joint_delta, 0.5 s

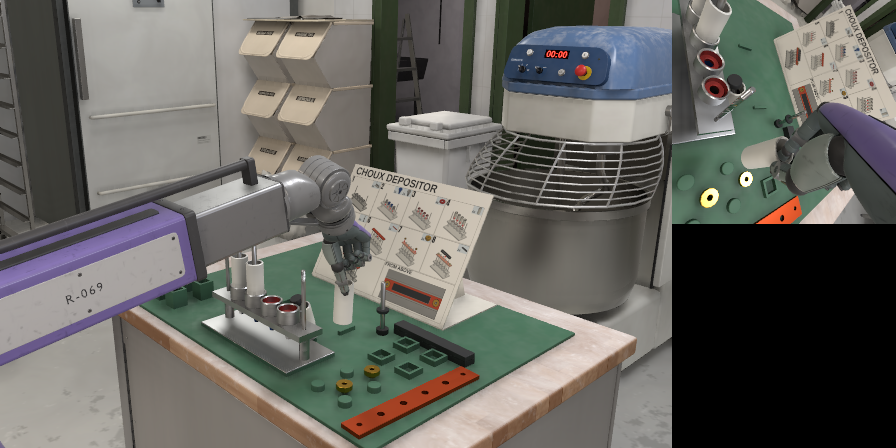R joints 1 98 127 14 -68 -45, 738 32 1087, 4 -19 -98, 78 62 -9, 0, tips 16 42 122, 17 55 121, 7 33 71, -8 29 64, -17 31 57. Torso joints 712. Base. Camera -36 -784 1550, 65 70 -30, 74 -68 0

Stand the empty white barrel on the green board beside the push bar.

R509467582421579639500t504516493i502487495m500500499r500500499l501500501 B500500500
